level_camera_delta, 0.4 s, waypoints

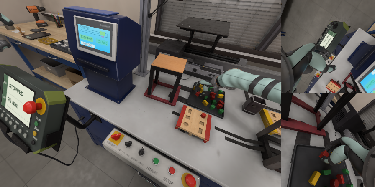R 370 440 481, 0 100 0, -34 0 94, 14, tips 13 26 104, 20 53 105, 5 53 105. L -273 75 244, 48 62 62, 37 -79 49, 30, tips 13 -18 104, 20 -61 105, 6 -61 105. Base. Head -12 32. Camera 495, 3 69 72, 100 -4 0

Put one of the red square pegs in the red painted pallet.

R464465446499534499486t501511497i499493498m500493498 L500500499500500500501t500500500i500500500 B500500500
